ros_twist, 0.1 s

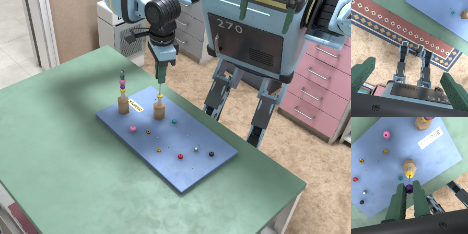R 435 -114 172, 0 0 -100, -64 -77 0, 13. L 281 104 354, 0 0 -100, 0 -100 0, 110. Base. Camera 1219 368 854, -65 -35 -67, -52 85 6

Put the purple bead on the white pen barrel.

right_twist: {linear: {x: 0.000, y: 0.000, z: -0.072}, angular: {x: 0.00, y: 0.00, z: 0.00}}
right_gripper: {position: 0.000}
left_twist: {linear: {x: 0.000, y: 0.000, z: 0.000}, angular: {x: 0.00, y: 0.00, z: 0.00}}
left_gripper: {position: 0.110}
cmd_vel: {linear: {x: 0.000, y: 0.000}, angular: {z: 0.00}}
